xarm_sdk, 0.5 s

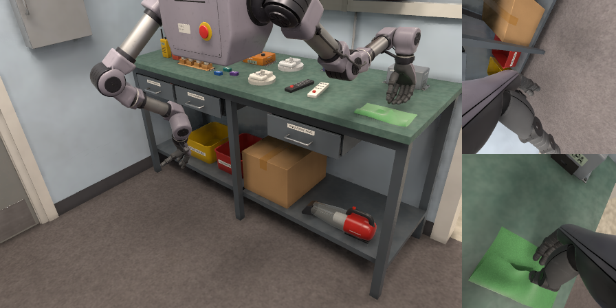R 572 -307 932, -62 3 -79, 78 -9 -62, 19, tips 15 30 124, 22 64 126, 5 64 125, -12 64 122, -32 65 110. L -16 328 695, -49 46 -74, -86 -11 51, 96, tips 15 12 123, 26 -105 124, 5 -106 125, -16 -106 122, -40 -102 103. Base. Camera -727 -780 1486, 59 62 -51, 69 -72 -8
right.set_servo_cartesian([572.3, -306.9, 931.6, -141.9, 1.8, 84.5])
right.set_gripper_position(169)
right.move_thumb(15.1, 29.8, 124.1)
right.move_index(21.9, 63.8, 125.6)
right.move_middle(5.0, 63.8, 125.5)
right.move_ring(-12.3, 64.2, 121.7)
right.move_little(-31.9, 65.2, 109.5)
left.set_servo_cartesian([-16.5, 327.8, 695.1, 145.4, 26.7, -100.0])
left.set_gripper_position(850)
left.move_thumb(15.0, 12.0, 123.1)
left.move_index(25.9, -105.4, 124.4)
left.move_middle(5.0, -106.2, 125.3)
left.move_ring(-16.1, -106.3, 121.7)
left.move_little(-39.7, -102.0, 103.2)
base.move(0.0, 0.0, 0.0)

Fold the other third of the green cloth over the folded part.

right.set_servo_cartesian([569.0, -307.4, 930.8, -150.5, 7.0, 65.1])
right.set_gripper_position(521)
right.move_thumb(15.1, 8.2, 124.2)
right.move_index(23.9, 84.9, 125.6)
right.move_middle(5.0, 85.1, 125.5)
right.move_ring(-14.2, 85.3, 121.8)
right.move_little(-35.8, 85.5, 109.6)
left.set_servo_cartesian([-17.2, 328.2, 695.2, 145.4, 26.7, -100.1])
base.move(-0.1, -0.1, 0.0)
